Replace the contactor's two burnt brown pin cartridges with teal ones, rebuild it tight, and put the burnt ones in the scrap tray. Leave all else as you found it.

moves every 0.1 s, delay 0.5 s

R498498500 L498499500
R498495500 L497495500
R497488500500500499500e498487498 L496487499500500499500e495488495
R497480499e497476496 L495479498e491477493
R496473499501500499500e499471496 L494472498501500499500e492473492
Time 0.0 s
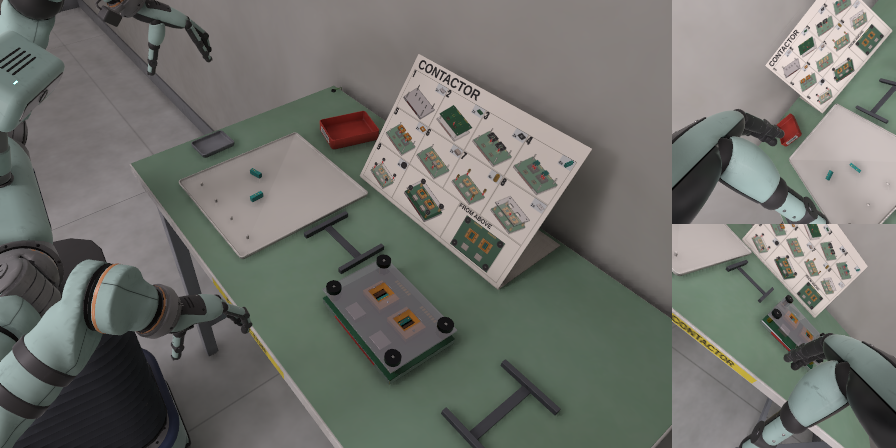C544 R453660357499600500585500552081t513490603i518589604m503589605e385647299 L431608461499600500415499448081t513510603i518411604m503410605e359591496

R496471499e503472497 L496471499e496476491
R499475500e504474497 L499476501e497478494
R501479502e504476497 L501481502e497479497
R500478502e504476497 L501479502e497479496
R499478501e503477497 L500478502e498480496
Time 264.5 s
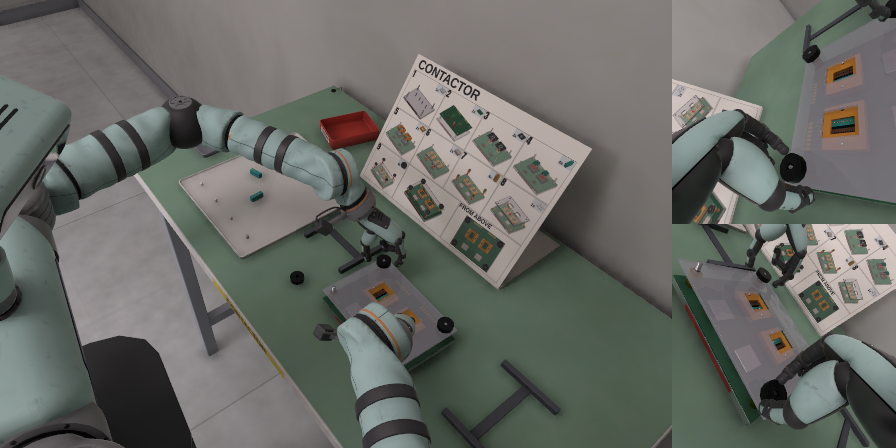C544 R521681364498600501555500583012t514522604i513556605m505537553e512633270 L520682415500600501403500523027t513488605i512434606m506464562e429629448

R499498500500485500500
R499499500500485500500
R498499500500485500500t498513496
R499498500500485500500
R499498500500485500500
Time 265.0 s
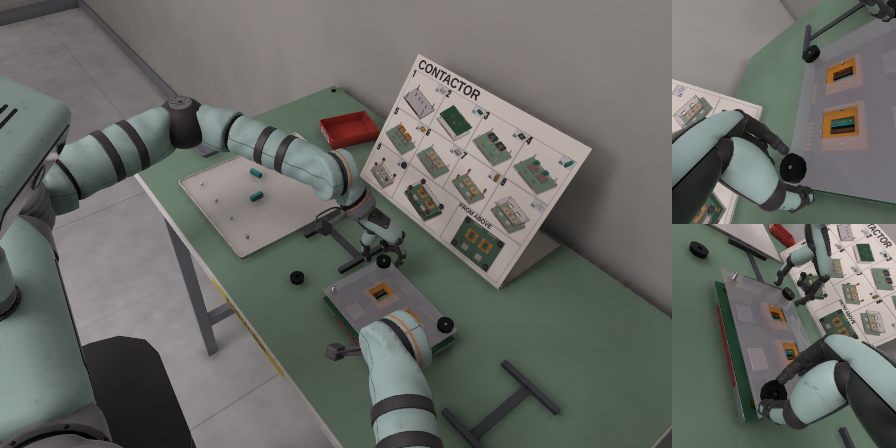C544 R520681364498600501526500597012t514522604i512556605m505537553e511633267 L520682415500600501403500523027t513488605i512434606m506464562e429629448

R499498500501485500500
R499498500501485500500
R498498500500487499500
R498499500500493499500
R499498500500498500500
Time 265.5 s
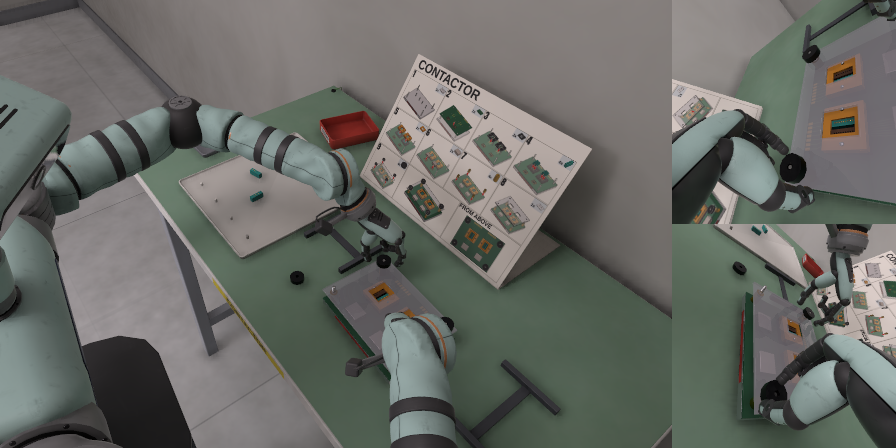C544 R520681364498600501500499600012t514522604i512556605m505537553e511634268 L520682415500600501403500523027t513488605i512434606m506464562e429629448

R499498500
hold
R499498500500496500500
R499498500500484500500t498513497i503486496
R499499500500474500500
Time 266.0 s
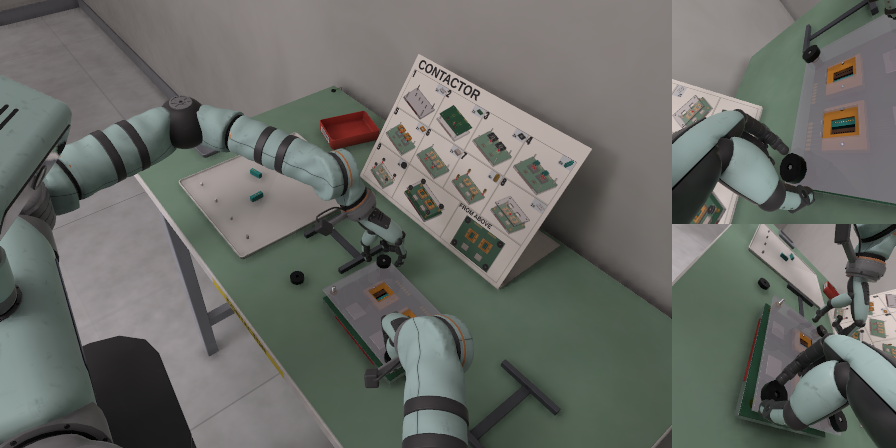C544 R520681364499600501480498598012t514522604i512555605m505537553e511637270 L520682415500600501403500523027t513488605i512434606m506464562e429629448

R499499499500471499500
R499498499500470499500
R499498500500469500500
R499499500500469500500
R499499500500470499500
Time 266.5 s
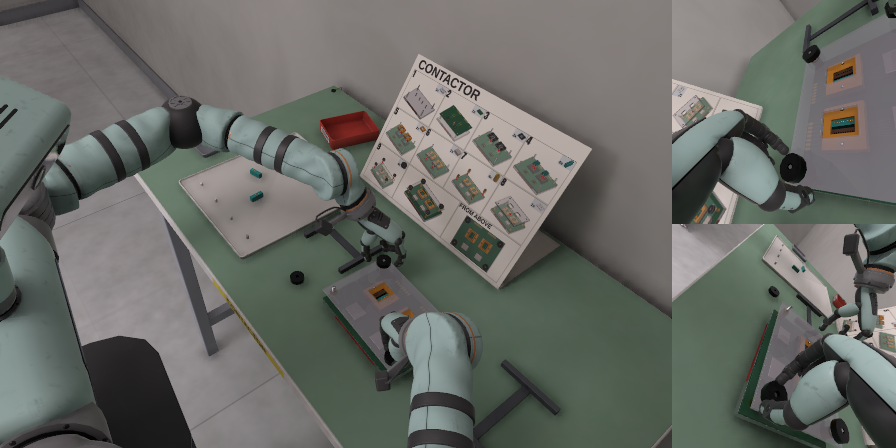C544 R520681364498600501464499593012t513522604i513555605m505537553e512638271 L520682415500600501403500523027t513488605i512434606m506464562e429629448

R499498500500470499500
R499498500500473499500
R499499500500485499500
Rt501514496i500488496
R498498500499499500500
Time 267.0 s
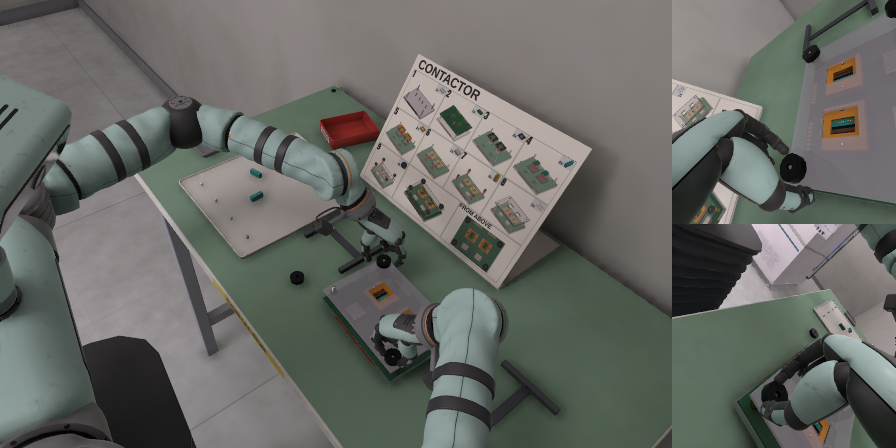C544 R520681363498600501419498558012t512522604i514555605m505537553e514641283 L520682415500600501403500523027t513488605i512434606m506464562e429629448

hold
R499499501500500500500
hold
hold
hold
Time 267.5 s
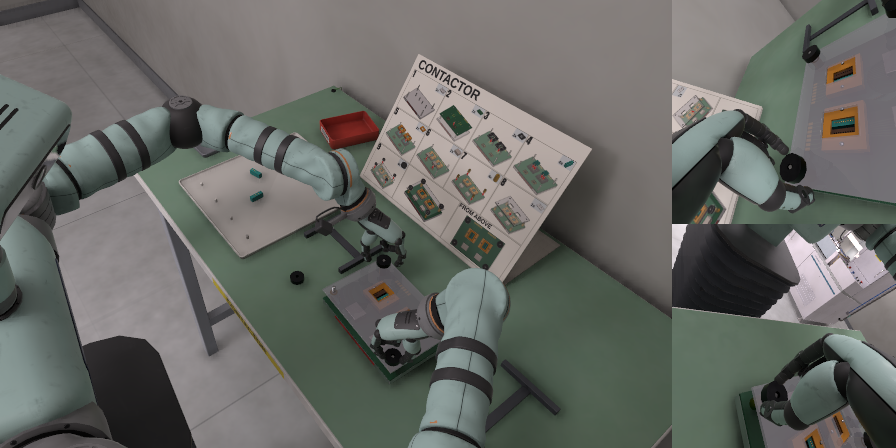C544 R520681363499600501405499531012t512522604i513555605m505537553e514640292 L520682415500600501403500523027t513488605i512434606m506464562e429629448

R499498500
hold
R499497501
hold
R499499500
hold
Rt502513497i502487496
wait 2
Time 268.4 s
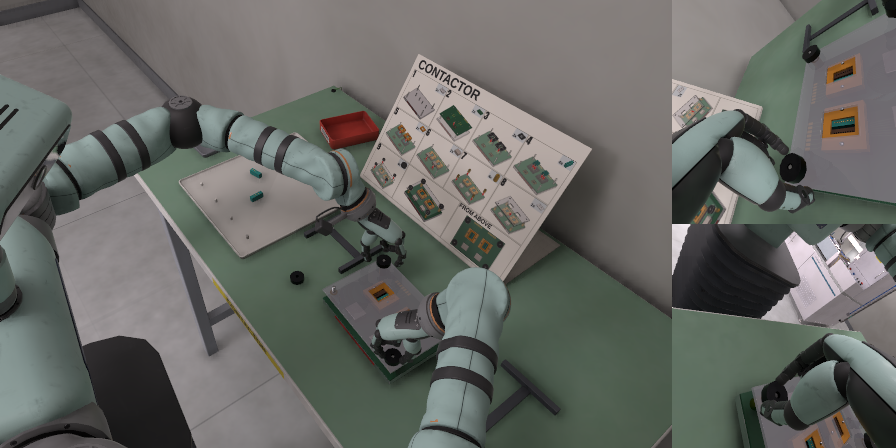C544 R520681363499600501405498531011t512522604i513555605m505537553e514640292 L520682415500600501403500523027t513488605i512434606m506464562e429629448

hold
hold
hold
hold
R499498501
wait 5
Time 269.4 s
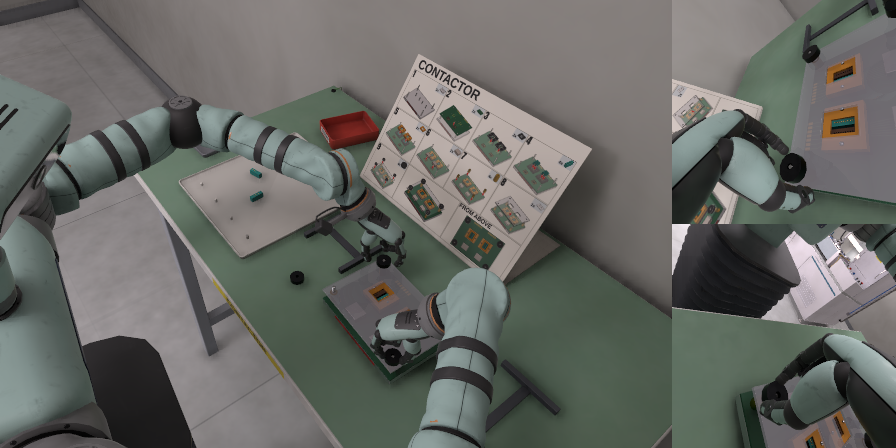C544 R520681363499600501405499531011t512522604i513555605m505537553e514640292 L520682415500600501403500523027t513488605i512434606m506464562e429629448

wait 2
Rt501507498i501493498
Rt500501500i500499500
Rt500499500i500501500
Rt500498500i500501500
Rt500498500i500502500
Rt500497500i500502500
Ri500503500
Ri500502500
R498499499m500499504
Rm500499506
Rm500500507
Rm500500505
Ri500501500m500500504
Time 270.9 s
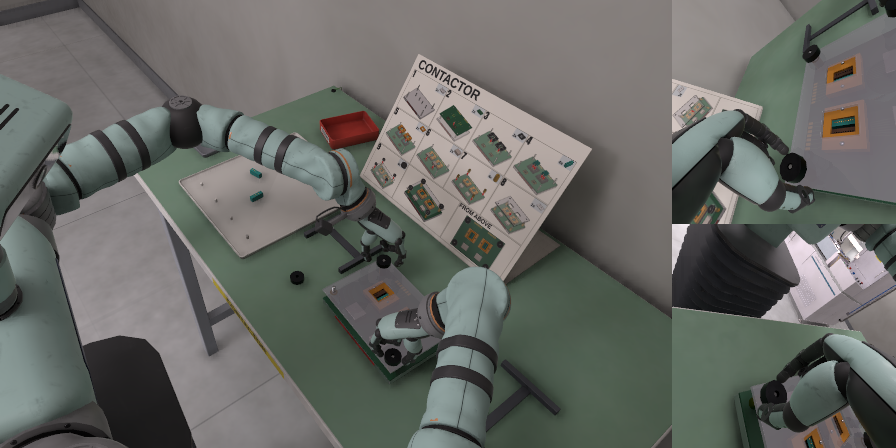C544 R521681364499600501405499531018t513518605i513560605m505537553e514640292 L520682415500600501403500523027t513488605i512434606m506464562e429629448

hold
hold
hold
hold
R499498500500507500500
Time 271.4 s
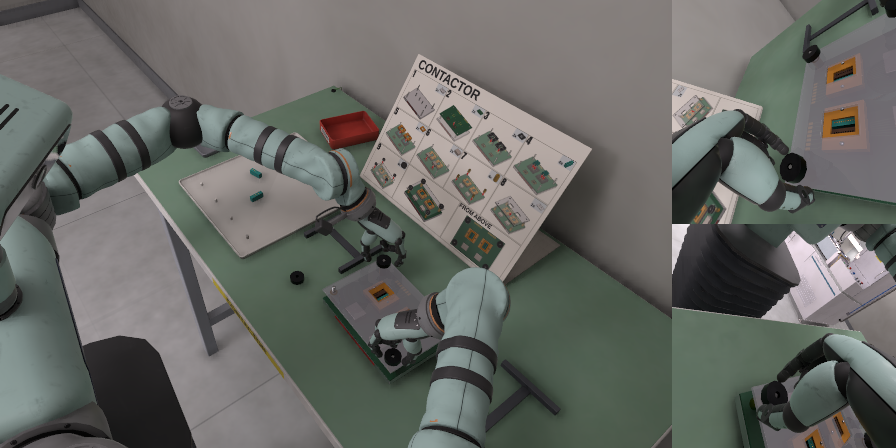C544 R520681363499600501405499531018t513517605i513560605m505536561e514640292 L520682415500600501403500523027t513488605i512434606m506464562e429629448

R499498500500519500500
R500498500500527500500
R500499499500530500500
R499498499500530501500
R499498500500530501500
R499499500500530500500
R499499500500530500500
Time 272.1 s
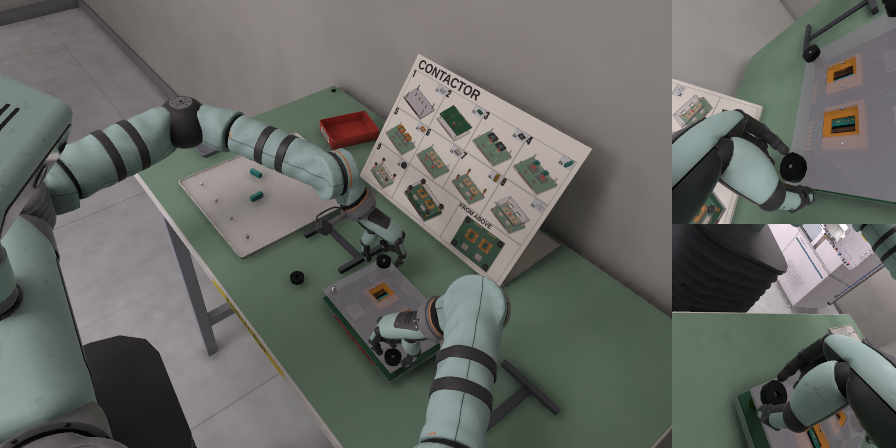C544 R521681364499600501413499549019t513517605i513561605m505536562e514640289 L520682415500600501403500523027t513488605i512434606m506464562e429629448

R499498500500530500500
R499498500500523500500
hold
R499498500501502500500
R499498501
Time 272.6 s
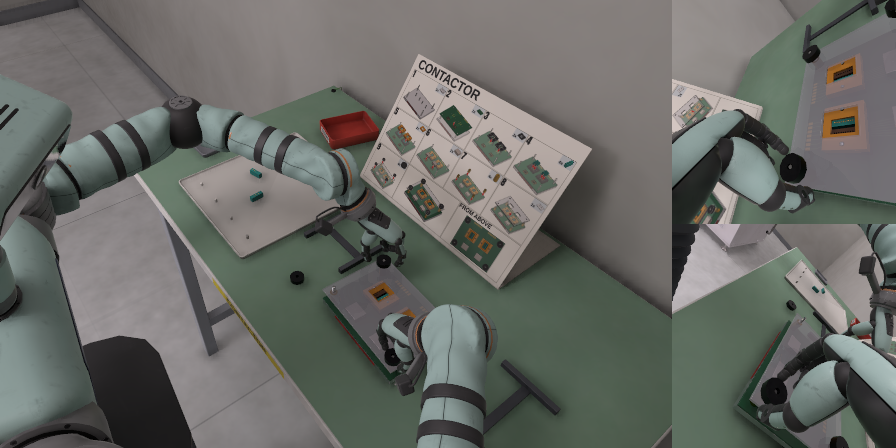C544 R521681363499600500454499589019t513517605i513561605m505536562e512640275 L520682415500600501403500523027t513488605i512434606m506464562e429629448

hold
hold
hold
hold
Rt500505500i500495500
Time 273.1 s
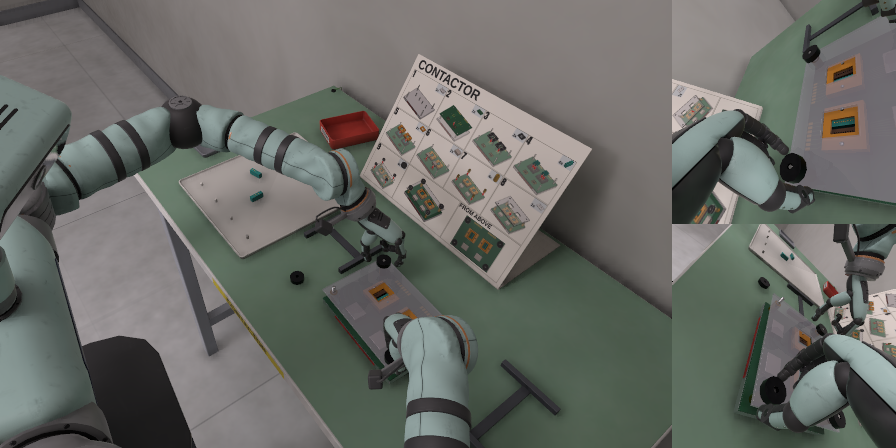C544 R521681363499600501479499598019t513517605i513561605m505536562e511638270 L520682415500600501403500523027t513488605i512434606m506464562e429629448

hold
Rt500505500i500495500
Rt500505500i500500499
Rt500502500
Rt500504499i501494499
Rt500509497i501488498m500500498
Rt501513496i502484497m500500497
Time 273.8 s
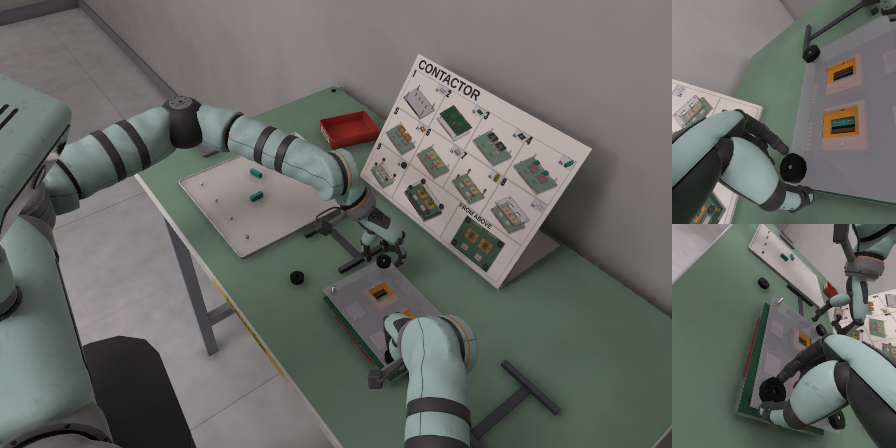C544 R521681364499600501479498598014t513521605i513559606m505536562e511638270 L520682415500600501403500523027t513488605i512434606m506464562e429629448

Ri502485496
Rm500500497
Rm500500497
hold
Rm500500497
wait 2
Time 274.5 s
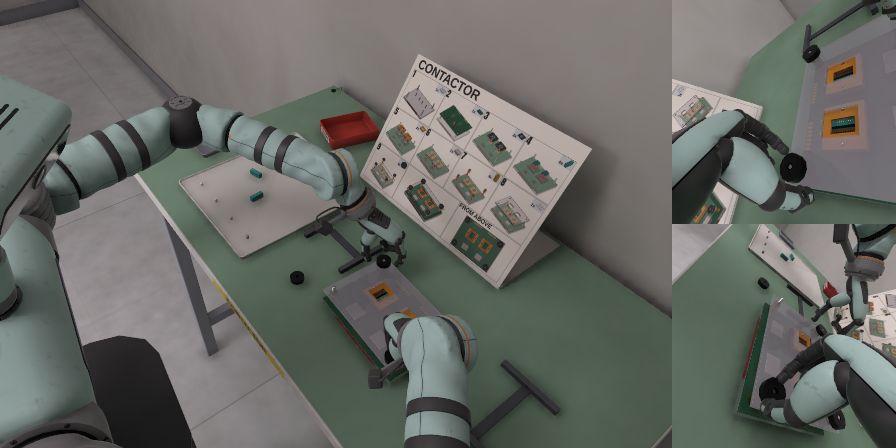C544 R521681364499600501479498598011t513523604i513557605m506536559e511638270 L520682415500600501403500523027t513488605i512434606m506464562e429629448

Rm500500498
hold
hold
Rm500501499
hold
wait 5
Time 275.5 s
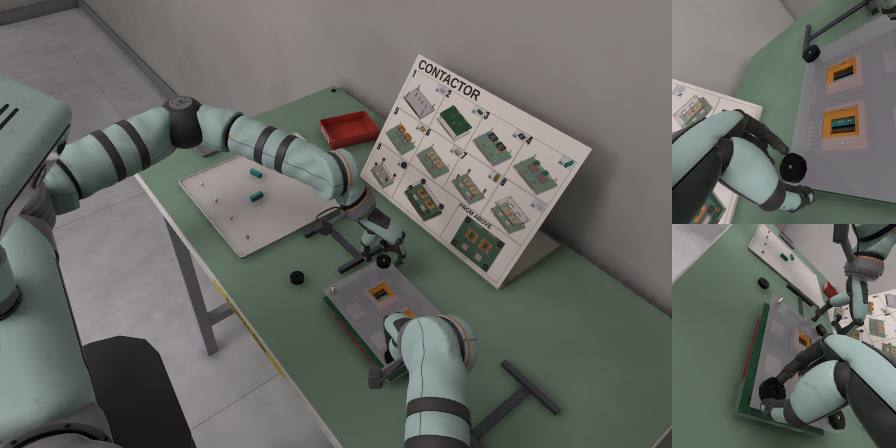C544 R521681364499600501479498598011t513523604i513557605m506537553e511638270 L520682415500600501403500523027t513488605i512434606m506464562e429629448

hold
R498499500500493500500
R498499500500481500500
R499498500500472500500
R499499500500470499500
R498499500500470499500
R498498500500470500500
R498498500500470500500
R498499500500470499500
R498498500500470499500
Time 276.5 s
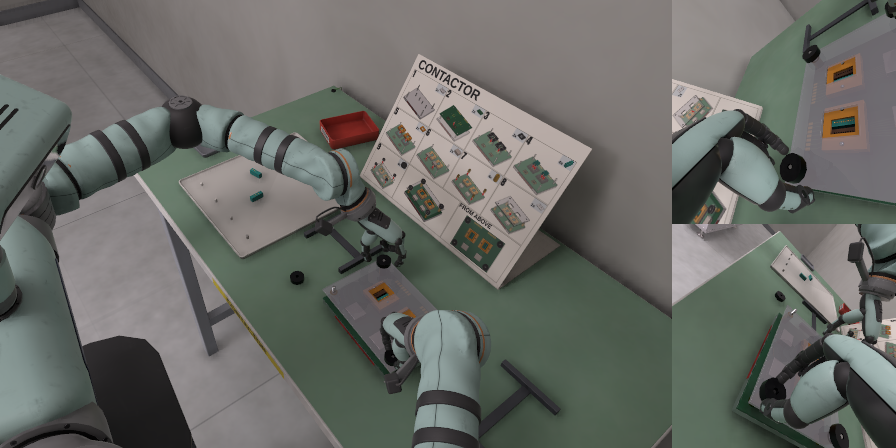C544 R521681364498600501455498589011t513523604i513557605m506537553e512640274 L520682415500600501403500523027t513488605i512434606m506464562e429629448

R498498500500477499500
R499498500500489499500
hold
hold
R499498499500500500500
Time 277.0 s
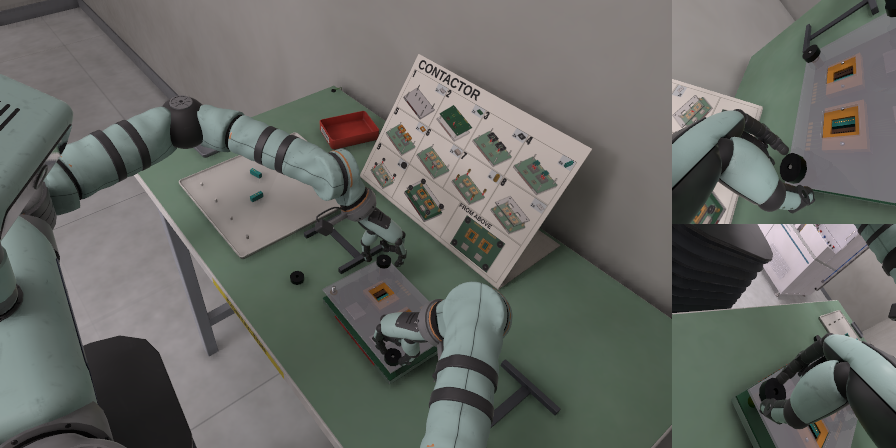C544 R521681364498600501413498550011t513523604i513557605m506537553e514641288 L520682415500600501403500523027t513488605i512434606m506464562e429629448

hold
R498498500
hold
R499497500
hold
R499497499
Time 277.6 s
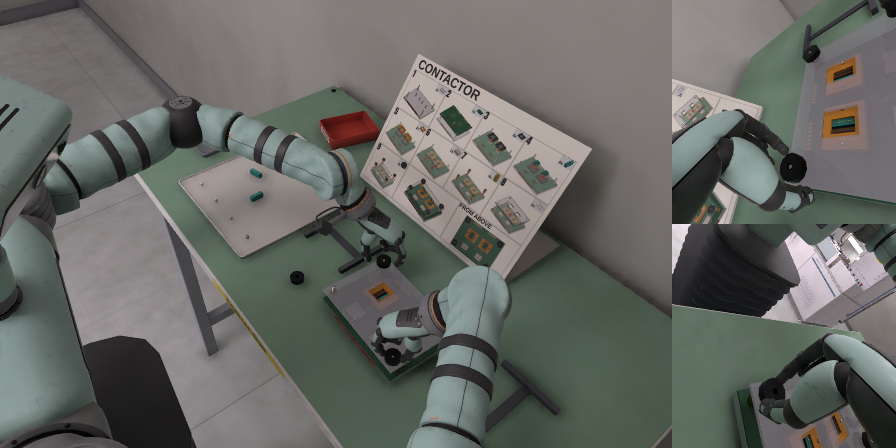C544 R521681364499600501405498530011t514523604i513556605m506537553e514640293 L520682415500600501403500523027t513488605i512434606m506464562e429629448

R498498499
hold
R499498500
hold
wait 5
R499498499
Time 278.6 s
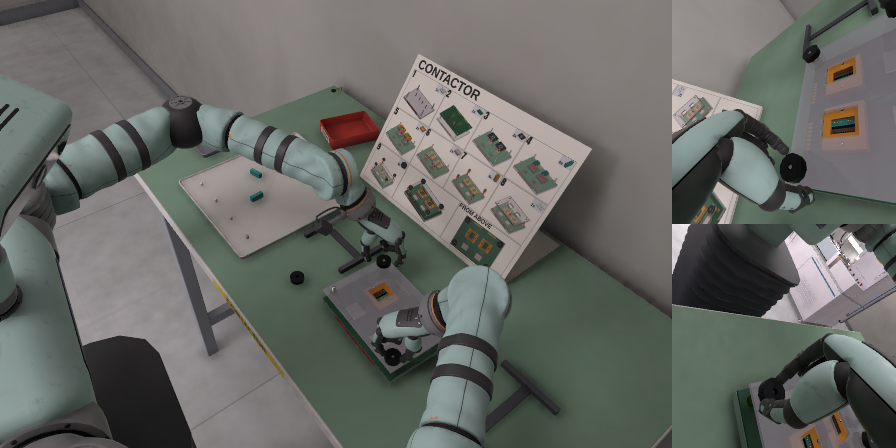C544 R521681364499600501405498530011t514523604i513556605m506537553e514640293 L520682415500600501403500523027t513488605i512434606m506464562e429629448

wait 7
Rt500508498i501492498
Rt500501500i500499500
Rt500499500i500501500
Rt500498500i500501500
Rt500498500i500501500
Rt500497500i500502500
Ri500502500
hold
Rm500499504
Rt499499500m500499506
Rm500499506
Rm500500505
Rm500500504
hold
hold
hold
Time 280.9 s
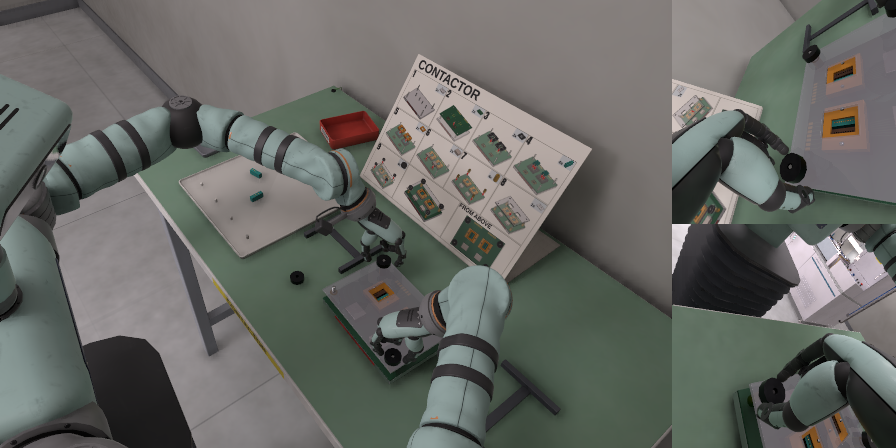C544 R521681364499600501405498530018t513518605i513561606m506536557e514640293 L520682415500600501403500523027t513488605i512434606m506464562e429629448

hold
R498499500500505500500
R498499500500517500500
R498498499500526500500
R498498498500529500500
R498498499500530501500
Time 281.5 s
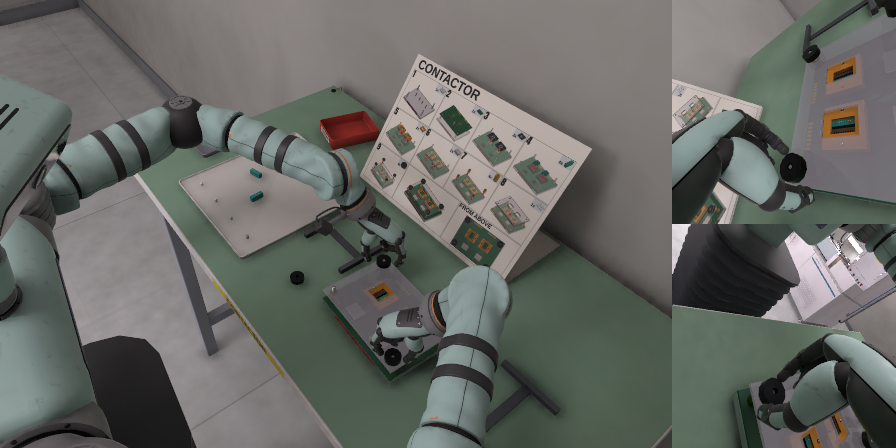C544 R521681364499600501405498530018t513518605i513561606m506536562e514640293 L520682415500600501403500523027t513488605i512434606m506464562e429629448

R499498500500531501500
R499499500500530500500
R499499500500530500500
R499498499500530500500
R498498499500530500500
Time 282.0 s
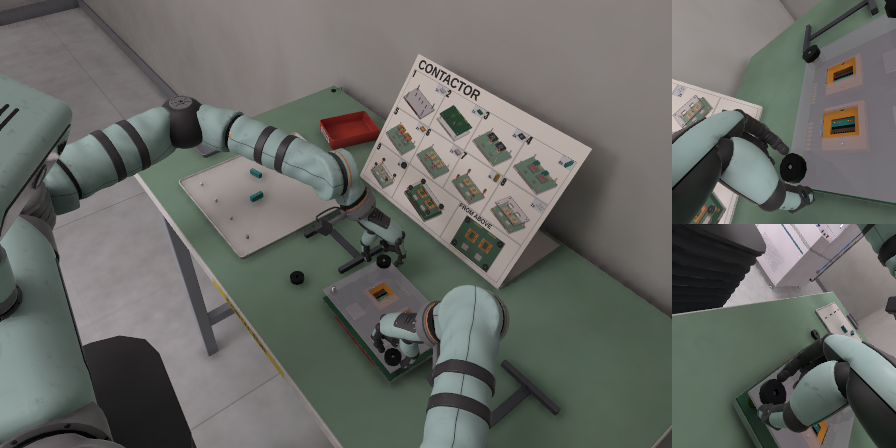C544 R521681364499600501424499565018t513518605i513561606m506536562e514642284 L520682415500600501403500523027t513488605i512434606m506464562e429629448

R498498500500530500500
R499498500500529501500
R499499500500529501500
R498499500500530500500
R498498500500530500500
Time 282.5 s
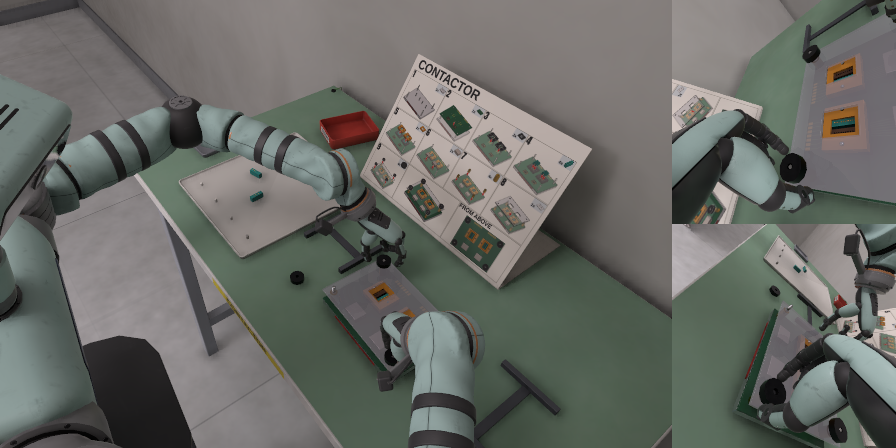C544 R521681364499600501473499596018t513518605i513561606m506536562e512640272 L520682415500600501403500523027t513488605i512434606m506464562e429629448

R498498501500530500500
R499498501500531500500
R499498500500531500500
R499498500500525500500
R499498501500513500500
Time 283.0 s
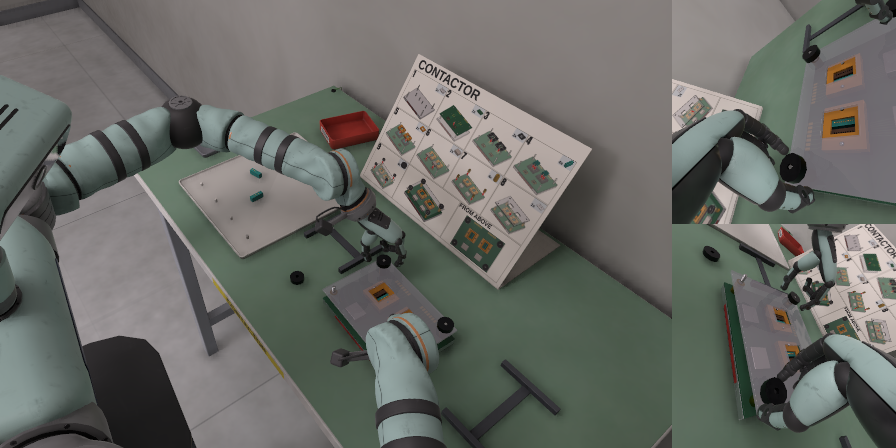C544 R521681363499600501530499596018t513518605i513561606m506536562e511635267 L520682415500600501403500523027t513488605i512434606m506464562e429629448

R499498500499504500500
hold
hold
hold
hold
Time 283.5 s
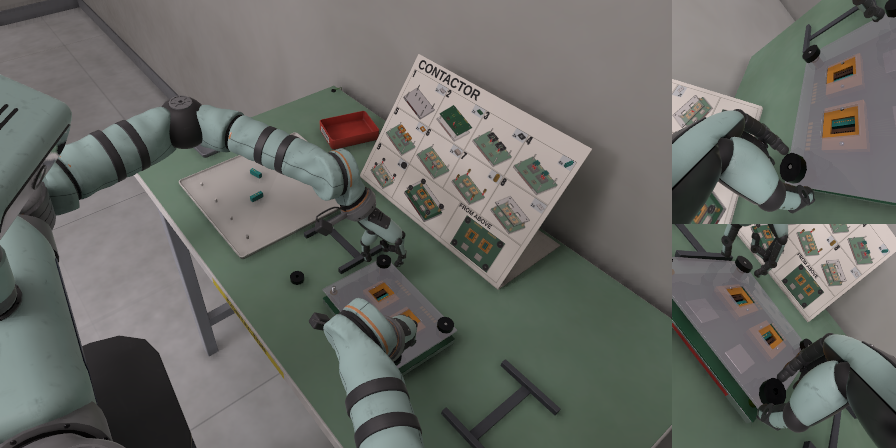C544 R521681364499600502573499569018t513518605i513561606m506536562e512633272 L520682415500600501403500523027t513488605i512434606m506464562e429629448

R498499500
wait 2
R499498500t500502500i500498500
Rt500505500i500494500
Rt500505500
Rt500505500i500499500
Rt500502499i500496499
Rt500507498i501490497m500500499
Rt501512497i502485496m500500497
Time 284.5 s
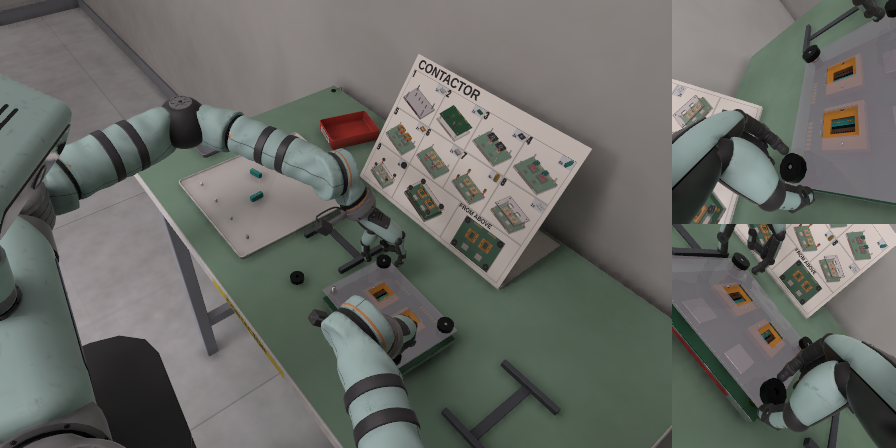C544 R521681363499600501574500568018t513518605i513561606m506536562e513633273 L520682415500600501403500523027t513488605i512434606m506464562e429629448

Rt501513497i502485496
Rm500500497
Rt501511497i502487497m500500497
Rt501512497
Rt500511497m500500497
Rt500507499i500491498
Rt500505499i500493498m500500498
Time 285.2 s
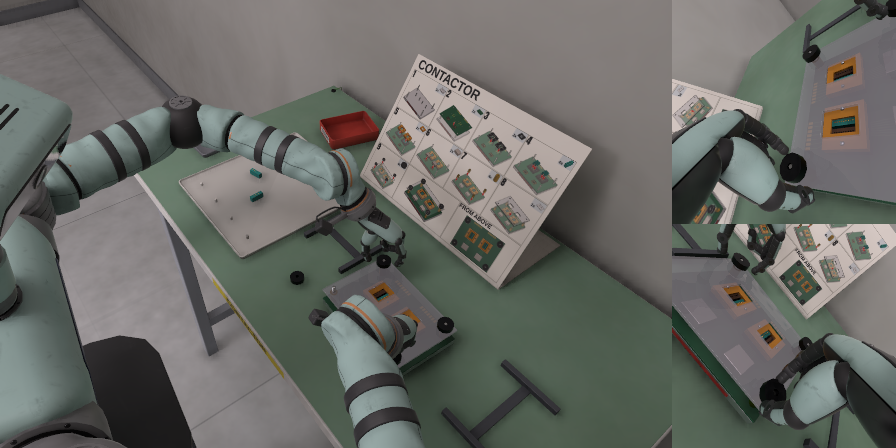C544 R521681364499600501574500568012t513522604i513557605m506536560e513633273 L520682415500600501403500523027t513488605i512434606m506464562e429629448

Rm500501498
hold
Rm500501500
hold
hold
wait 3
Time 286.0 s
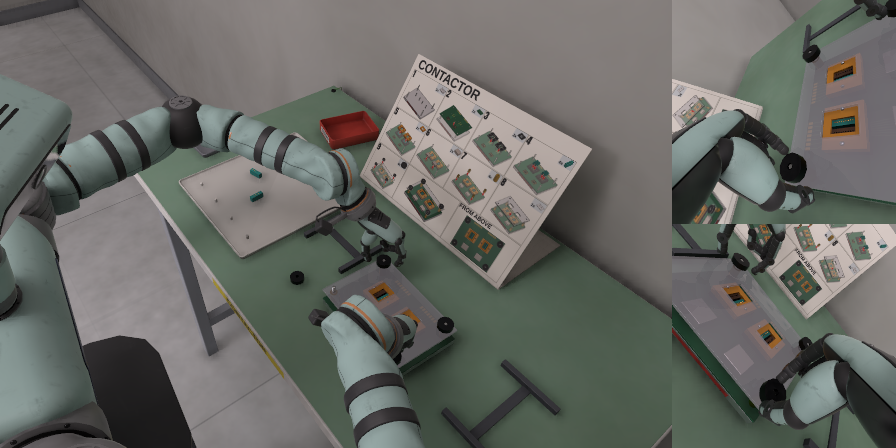C544 R521681364499600501574500568013t513522605i513558605m506537554e513633273 L520682415500600501403500523027t513488605i512434606m506464562e429629448

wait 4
R499499500500494500500
R499499500500480500500
R498498499501469500500
R499498499501464500500t500507498i501492498
R499499499501463499500t499508498i501491498m500500499
R499498500501463499500t499509498i501489498
R499498500501464500500t499510497i502488497
R499498500501465500500t499512497i502487496m500500499
R499498500501465500500i502486496
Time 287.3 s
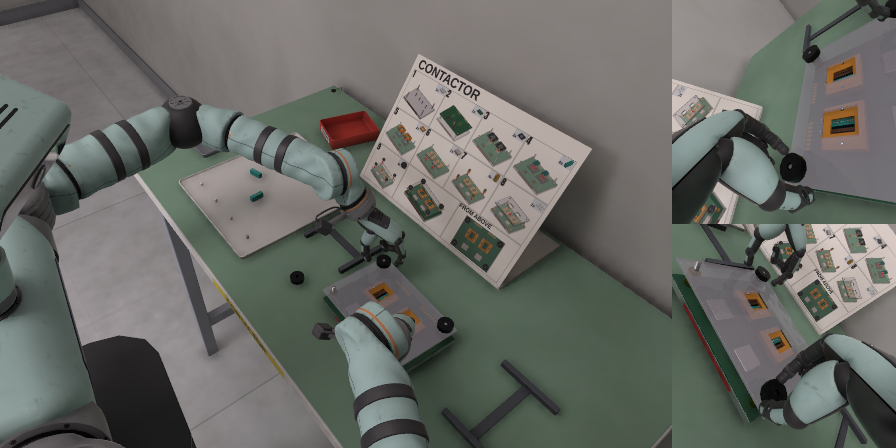C544 R520681364498600501547500588013t514522604i513557605m506538555e511634268 L520682415500600501403500523027t513488605i512434606m506464562e429629448

R499498500500464500500
R499498500500464499500
R498499500501464499500
R498499500500463500500
R499498500500463500500
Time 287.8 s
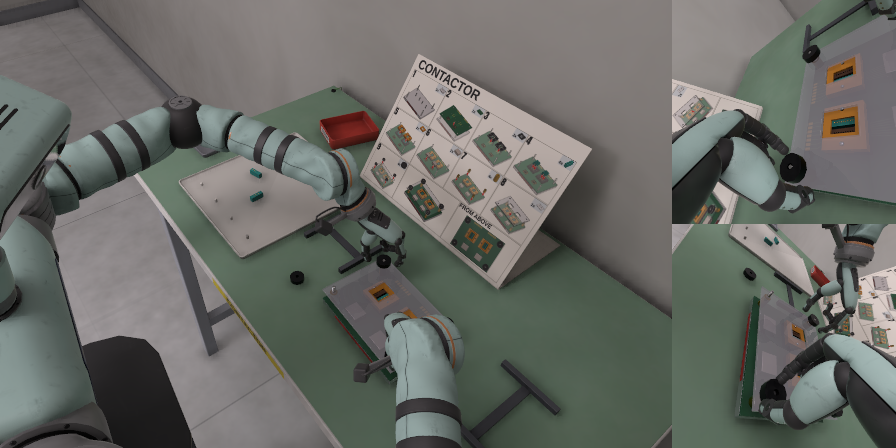C544 R521681364499600501487499599012t514522604i513556605m506538554e511636269 L520682415500600501403500523027t513488605i512434606m506464562e429629448

R499498501500464499500
R498498501500468499500
R498498500499482499500
hold
hold
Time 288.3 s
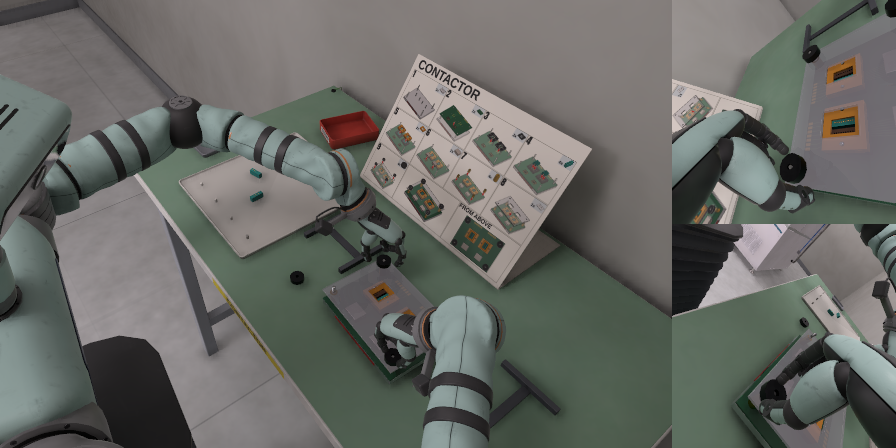C544 R521681364498600502426498568012t514522604i512556605m506537553e513640281 L520682415500600501403500523027t513488605i512434606m506464562e429629448

R498498499500500500500
Rt498513497i502489497
Rt498508498i502493498
R498497500t498506499i501495499
Rm500500501
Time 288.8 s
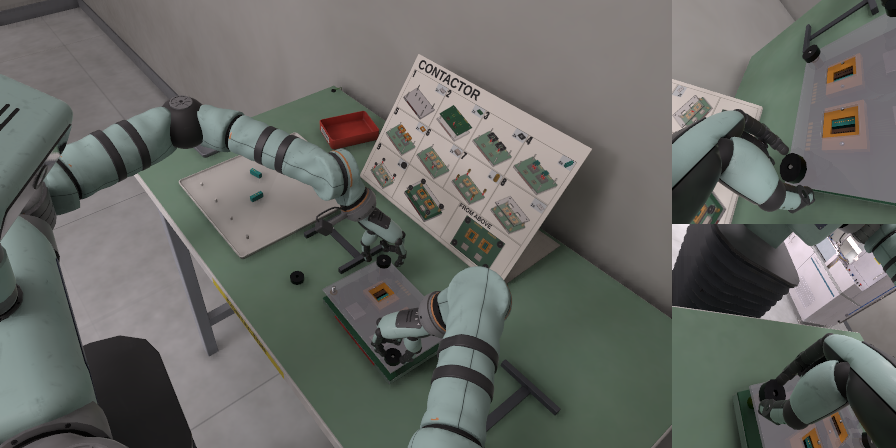C544 R521681364498600502405498530012t514522604i512555605m506537553e514640293 L520682415500600501403500523027t513488605i512434606m506464562e429629448

R498497500t499507498i501494498
R498496500t499509498i501492498
R499496500t499511497i501491497
R499499500t499512497i501490498m500500499
Rt500510497i501491498
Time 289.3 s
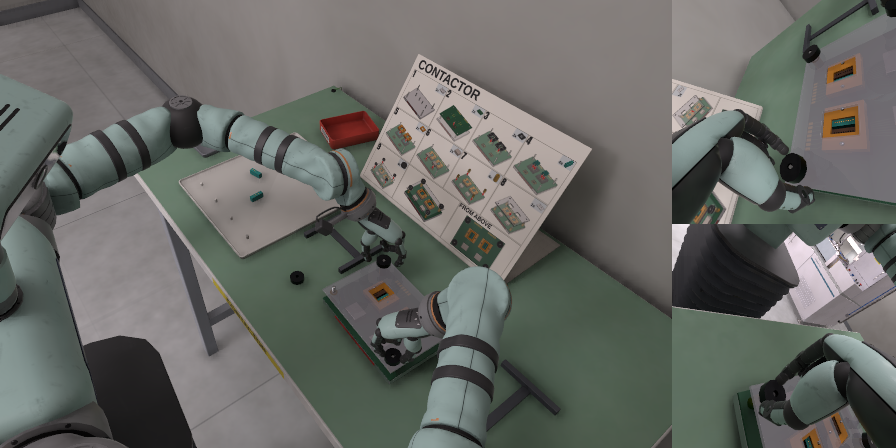C544 R521681364498600502405498530013t513521605i513556605m506537553e514640293 L520682415500600501403500523027t513488605i512434606m506464562e429629448

Rt502506499i501495499m499500500
Rm500500502
Rt502505499i501496499
Rt502506499i501494499
Rt502507498i501493498
